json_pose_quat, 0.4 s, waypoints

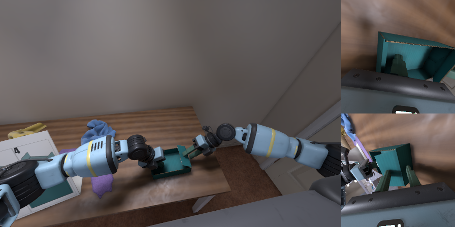R 422 -144 64, -2 71 -70, 1 -70 -71, 42. L 419 -10 15, 1 -41 -91, 2 -91 41, 0. Base. Camera 169 -13 588, 73 -12 -68, -17 -99 0
{"right": {"position": [0.422, -0.144, 0.064], "rotation": [0.386, -0.922, -0.011, 0.007], "gripper": 0.042}, "left": {"position": [0.419, -0.010, 0.015], "rotation": [0.207, 0.978, 0.009, 0.003], "gripper": 0.000}, "base": [0.000, 0.000, 0.000]}

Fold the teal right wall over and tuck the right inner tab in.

{"right": {"position": [0.422, -0.134, 0.060], "rotation": [0.250, -0.968, -0.013, 0.008], "gripper": 0.045}, "left": {"position": [0.419, -0.009, 0.001], "rotation": [0.201, 0.980, 0.011, 0.000]}}
